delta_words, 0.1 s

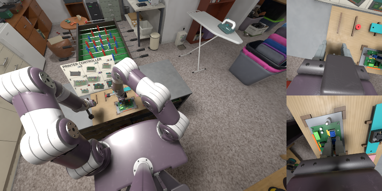R -176 750 379, -1 100 0, -33 -1 95, 14. L -404 676 315, -23 87 42, 93 8 36, 49. Base. Camera 808, 0 86 51, 100 0 0

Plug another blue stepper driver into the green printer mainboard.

R down 3 close 14 L right 0 tipaway 0 B500500500
